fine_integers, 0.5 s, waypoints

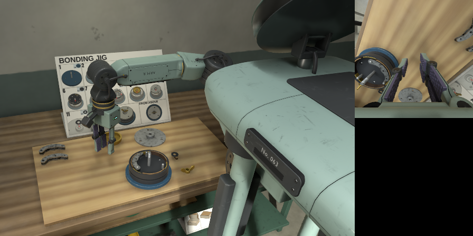R 557 302 99, -1 0 -100, 81 59 -1, 29. Base. Camera -271 462 726, 77 -37 -52, -39 -92 8
55736,30226,9880,-14166,-27996,104,2943,0,0,0

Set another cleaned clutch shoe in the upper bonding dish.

63628,42401,7614,-22029,-22387,27,2946,-11,9,0
